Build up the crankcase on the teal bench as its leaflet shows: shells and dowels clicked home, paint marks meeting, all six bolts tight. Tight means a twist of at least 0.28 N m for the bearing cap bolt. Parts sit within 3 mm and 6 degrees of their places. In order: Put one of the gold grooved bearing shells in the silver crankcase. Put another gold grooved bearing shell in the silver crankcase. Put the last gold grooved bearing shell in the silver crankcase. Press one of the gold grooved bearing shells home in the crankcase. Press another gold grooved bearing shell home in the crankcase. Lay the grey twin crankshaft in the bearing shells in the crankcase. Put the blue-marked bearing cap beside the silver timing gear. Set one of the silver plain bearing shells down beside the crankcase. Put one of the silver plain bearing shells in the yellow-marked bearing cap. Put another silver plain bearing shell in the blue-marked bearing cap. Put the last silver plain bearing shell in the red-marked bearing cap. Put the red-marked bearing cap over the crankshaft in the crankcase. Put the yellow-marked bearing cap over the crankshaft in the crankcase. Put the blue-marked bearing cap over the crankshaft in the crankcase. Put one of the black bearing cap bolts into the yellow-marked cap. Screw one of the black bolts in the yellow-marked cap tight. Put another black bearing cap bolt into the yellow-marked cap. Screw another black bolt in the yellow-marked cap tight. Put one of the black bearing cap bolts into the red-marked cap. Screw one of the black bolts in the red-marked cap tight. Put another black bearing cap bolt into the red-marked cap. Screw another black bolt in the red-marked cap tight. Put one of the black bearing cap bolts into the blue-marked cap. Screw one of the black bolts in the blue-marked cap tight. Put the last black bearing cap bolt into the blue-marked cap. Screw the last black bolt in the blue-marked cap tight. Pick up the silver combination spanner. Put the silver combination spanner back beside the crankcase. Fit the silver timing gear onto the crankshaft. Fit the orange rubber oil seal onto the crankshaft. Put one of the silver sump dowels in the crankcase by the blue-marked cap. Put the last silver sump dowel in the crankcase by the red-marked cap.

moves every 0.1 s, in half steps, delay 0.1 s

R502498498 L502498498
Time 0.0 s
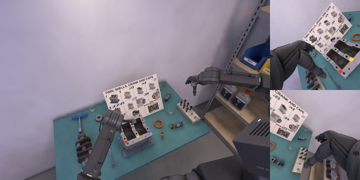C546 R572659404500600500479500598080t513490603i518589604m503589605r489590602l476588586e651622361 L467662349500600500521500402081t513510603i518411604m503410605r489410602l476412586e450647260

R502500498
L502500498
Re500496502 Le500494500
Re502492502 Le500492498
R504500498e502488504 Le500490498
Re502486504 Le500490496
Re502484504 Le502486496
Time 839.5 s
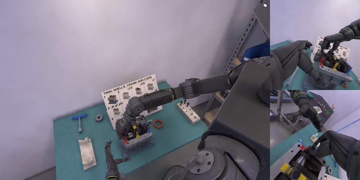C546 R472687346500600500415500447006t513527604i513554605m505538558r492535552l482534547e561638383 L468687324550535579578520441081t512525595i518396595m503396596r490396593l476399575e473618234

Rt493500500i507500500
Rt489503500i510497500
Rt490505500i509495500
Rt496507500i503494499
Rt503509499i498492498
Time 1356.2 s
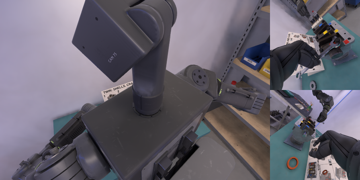C546 R539683391475597494406475476010t512523605i513556605m506537562r492534555l482533550e606618344 L455683362493600501419495442007t513472604i517451606m504453605r490455602l477457592e401637285

L508500492
Lr500502499
L506500494
hold
hold
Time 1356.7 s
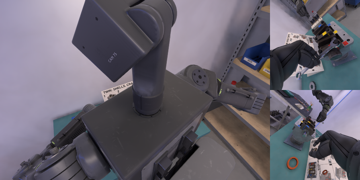C546 R539683391475597494406475476010t512523605i513556605m506537562r492534555l482533550e606618344 L457683361493600501419495442007t513472604i517451606m504453605r490455602l477457592e402637285

hold
hold
L500498496
hold
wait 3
L502498500500506500500
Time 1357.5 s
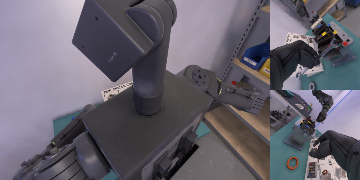C546 R539683391475597494406475476010t512523605i513556605m506537562r492534555l482533550e606618344 L457683361493600501419495442008t513472604i517451606m504453605r490455602l477457592e402637285

L506498502500512500500e497490518
L510498506500518500500
L510498506500520500500
L512498508500522500500m500502500
L512498506500522500500
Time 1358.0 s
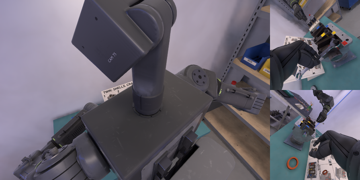C546 R539683391475597494406475476010t512523605i513556605m506537562r492534555l482533550e606618344 L458683362493600502414494450008t513472604i517451606m504453605r490455602l477457592e401636288

L512498506500522500500
L514498506502522500500
L514498506502522500500
L514498506500522500500
L514496506500522500500
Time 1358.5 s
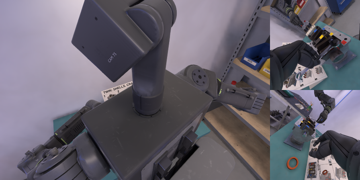C546 R539683391475597494406475476010t512523605i513556605m506537562r492534555l482533550e606618344 L461683364493600503407495464008t513472604i517451606m503453606r490455602l477457592e402635293

L514496504500522500500
L514498504500522500500
L514498504500522500500
L516498504500522500500
L516498504500522500500
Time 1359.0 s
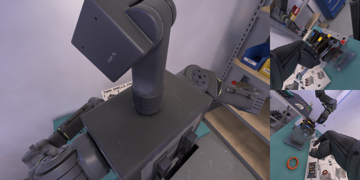C546 R539683391475597494406475476010t512523605i513556605m506537562r492534555l482533550e606618344 L463683365494600504403495478008t513473604i517452606m503453606r490456602l477457592e404634298

L518498503500522500500
L516500502500520500500
L514498500500516500500
L510498500i500509497m500502499r499500500
hold
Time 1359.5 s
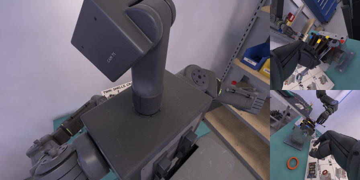C546 R538683391475597494406475476010t512523605i513556605m506537562r492534555l482533550e606618344 L466683366494600505400494493008t513473604i517452605m503454606r490457601l477457592e406634302

hold
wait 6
L498498496500492500500
L494498494500486500500
L494498494500486500500
L496498496
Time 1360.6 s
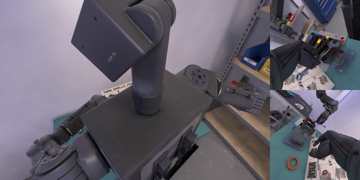C546 R539683391475597494406475476010t512523605i513556605m506537562r492534555l482533550e606618344 L466683366494600505400494492008t513473604i518452606m503454606r489456601l477457592e406634302

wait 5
Lr501502499
L498498498
hold
hold
hold
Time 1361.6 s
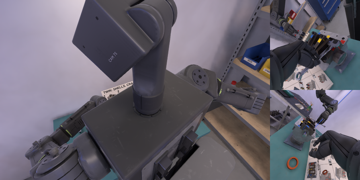C546 R539683391475597494406475476010t512523605i513556605m506537562r492534555l482533550e606618344 L465683366494600504401494487008t513472604i518451606m503453606r490456602l477457592e405634301

hold
hold
hold
hold
hold
L498498498
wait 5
L500498500
hold
hold
hold
L498498500
hold
hold
hold
Lt498485495m500503498r500501500
L498498502
hold
hold
hold
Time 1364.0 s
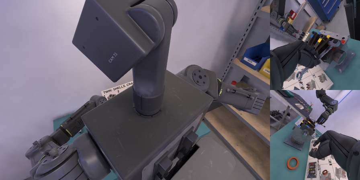C546 R539683391475597494406475476010t512523605i513556605m506537562r492534555l482533550e606618344 L465683366494600504401494487008t513472604i518451606m503453605r489455602l477457592e405634301

hold
Lt498486495r501503499
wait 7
L498496500504500502500
L500492498510500506500
L502488496512500508500
L502490496510500506500
hold
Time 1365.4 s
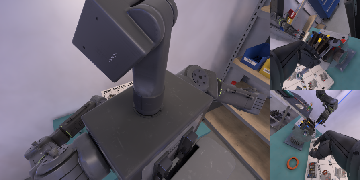C546 R539683391475597494406475476010t512523605i513556605m506537562r492534555l482533550e606618344 L465682366491599509401492487008t513472604i518451606m503453605r490455602l477457592e405634301

hold
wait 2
L498496498502500502500
L500492496508500504500
L500488496512500508500
L500490496512500508500
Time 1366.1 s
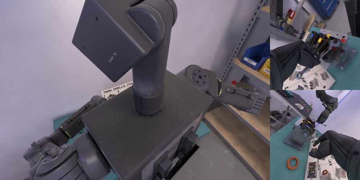C546 R539683391475597494406475476010t512523605i513556605m506537562r492534555l482533550e606618344 L465682366489599511401491487008t513472604i518451606m503453605r490455602l477457592e404634300

L500492496
hold
hold
hold
L500498496
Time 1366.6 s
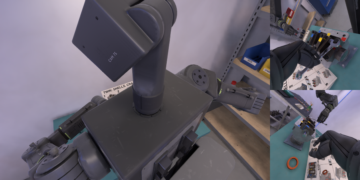C546 R539683392475597494406475476010t512523605i513556605m506537562r492534555l482533550e606618344 L465680366486598516402488486008t513472604i518451606m503453605r490455602l477457592e404633299

hold
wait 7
L498498500
L496496504t497486495i499511496m501502500r500504498
L494494506
L492492508
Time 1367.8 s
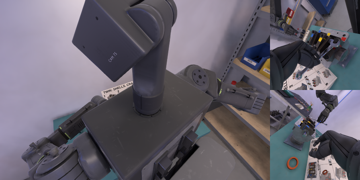C546 R539683391475597494406475476010t512523605i513556605m506537562r492534555l482533550e606618344 L465680366486598516402488486008t513472604i518451606m503453606r490455602l477457592e404633299

L492492508
L492492508
L494494506
hold
hold
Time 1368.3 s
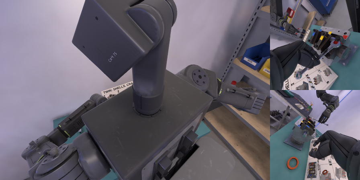C546 R539683391475597494406475476010t512523605i513556605m506537562r492534555l482533550e606618344 L464679368486598516402488486008t512472604i517451606m504452606r489455602l477457592e403632300

hold
L498490512498492498500t499486495m500503498r500503498
L495484526496484496500
L495488540494474492500
L495498546492468492500
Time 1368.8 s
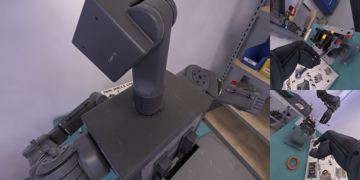C546 R539683391475597494406475476010t512523605i513556605m506537562r492534555l482533550e606618344 L463678371487598514402489481008t512473604i517452606m504453606r489455601l477457592e404632302

L499504548492464490500t500485495m500502499r501502499
L499506548492462492500
L499506548492462490500
L499508548492462492500
L501518542492466492500
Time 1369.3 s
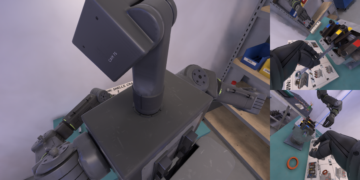C546 R539683391475597494406475476010t512523605i513556605m506537562r492534555l482533550e606618344 L463679382491599504410494457008t512473604i517452606m504453606r489455601l477457592e408633307

L505526532494472494500
L505522518498482496500
hold
L500502500
hold
